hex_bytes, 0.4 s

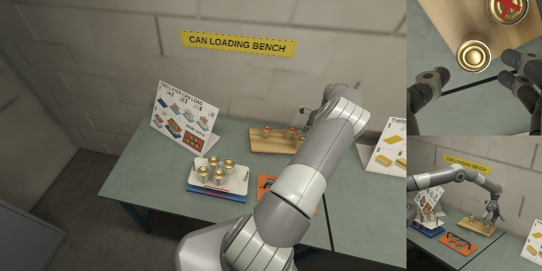R 563 795 667, 0 100 0, 59 0 81, 63, tips 0 -44 176, 30 42 178, 0 42 178, -30 123 159. Base. Camera 927, 0 76 65, 100 0 0

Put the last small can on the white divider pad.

80E7E791C800800800941800800800800800800800800800800800800800800800
